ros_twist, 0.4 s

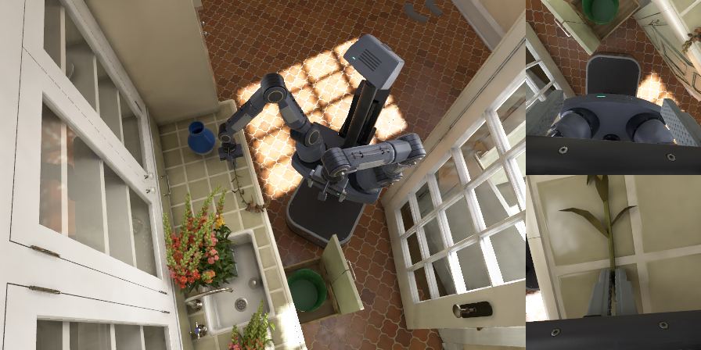R 320 -454 977, 18 16 -97, 65 -76 0, 5. L 377 24 1322, 0 0 -100, 0 -100 0, 110. Camera 869 100 2443, -35 -25 -90, -50 87 -4

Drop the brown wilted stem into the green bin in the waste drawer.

right_twist: {linear: {x: 0.009, y: 0.061, z: 0.110}, angular: {x: -0.04, y: -0.23, z: 0.33}}
right_gripper: {position: 0.000}
left_twist: {linear: {x: -0.005, y: 0.039, z: -0.141}, angular: {x: -0.09, y: -0.17, z: -0.25}}
left_gripper: {position: 0.073}
